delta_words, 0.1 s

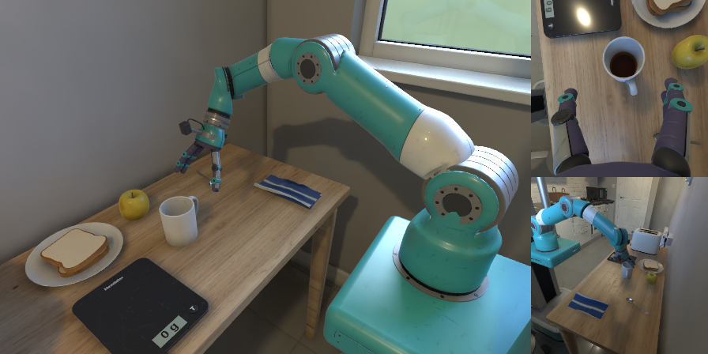R -160 415 655, -34 85 -41, -76 1 65, 106, tips 0 -64 122, 10 63 123, -10 63 123. Camera 564, 0 54 84, 100 0 0

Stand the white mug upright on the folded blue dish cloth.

R left 15 up 4 near 10 tipnear 1 cw 5 tipleft 2t500501500i500500500m500499500
